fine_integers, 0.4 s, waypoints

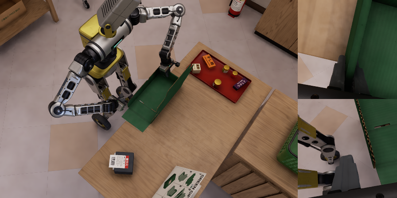R 252 -146 856, -1 71 -70, 100 -1 -2, 0. L 374 218 843, 26 -1 -97, -1 -100 0, 9. Base. Camera 787 -715 2448, -23 38 -90, 81 59 5
25179,-14628,85646,-17736,-17318,-7156,0,37359,21752,84305,31093,-150,4082,900,0,0,0

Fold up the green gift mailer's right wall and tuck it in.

26243,-12724,85299,-17557,-17597,-7262,0,36609,23246,84205,31103,-29,4083,0,-13,0,-3
